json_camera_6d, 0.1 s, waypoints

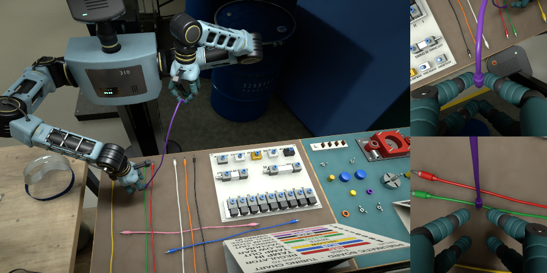R -256 175 910, 12 51 85, 34 78 -52, 17, tips 19 -17 131, 19 17 131, -19 17 131, -19 -16 131. L -66 -131 794, -7 69 72, -96 -25 14, 5, tips 19 11 130, 19 -11 131, -19 -5 130, -19 5 129. Base. Camera 1786, 3 -57 -82
{"right": {"position": [-0.256, 0.175, 0.910], "rotation": [0.933, -0.349, 0.083, 0.340, 0.785, -0.518], "gripper": 0.017, "thumb": [0.019, -0.017, 0.131], "index": [0.019, 0.017, 0.131], "middle": [-0.019, 0.017, 0.131], "ring": [-0.019, -0.016, 0.131]}, "left": {"position": [-0.066, -0.131, 0.794], "rotation": [-0.271, 0.685, -0.676, -0.960, -0.246, 0.135], "gripper": 0.005, "thumb": [0.019, 0.011, 0.130], "index": [0.019, -0.011, 0.131], "middle": [-0.019, -0.005, 0.130], "ring": [-0.019, 0.005, 0.129]}, "base": [0.000, 0.000, 0.000]}

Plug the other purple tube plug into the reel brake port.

{"right": {"position": [-0.254, 0.186, 0.926], "rotation": [0.933, -0.349, 0.083, 0.340, 0.785, -0.519], "gripper": 0.017, "thumb": [0.019, -0.017, 0.131], "index": [0.019, 0.017, 0.131], "middle": [-0.019, 0.017, 0.131], "ring": [-0.019, -0.017, 0.131]}, "left": {"position": [-0.066, -0.131, 0.794], "rotation": [-0.263, 0.689, -0.676, -0.962, -0.239, 0.132], "gripper": 0.000, "thumb": [0.019, -0.011, 0.118], "index": [0.019, 0.025, 0.106], "middle": [-0.019, 0.026, 0.107], "ring": [-0.019, -0.025, 0.107]}, "base": [0.000, 0.000, 0.000]}
